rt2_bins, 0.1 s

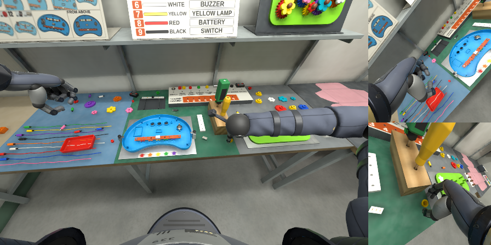R 470 -223 39, 0 0 -100, 76 -65 0, 35, tips 15 22 124, 23 72 125, 6 72 125, -10 40 66, -21 39 60. L 421 360 268, 0 0 -100, -97 25 0, 7, tips 17 -31 106, 18 -63 108, 7 -43 74, -10 -41 66, -22 -39 59. Base. Head 0 49. Camera 128 0 534, 66 0 -75, 0 -100 0

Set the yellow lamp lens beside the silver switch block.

0 128 127 127 128 128 128 191 126 118 130 128 133 130 128 131 130 128 128 129 128 128 129 128 128 128 128 128 128 236 128 128 128 128 128 128 128 128 128 128 128 128 128 128 128 128 128 128 128 128
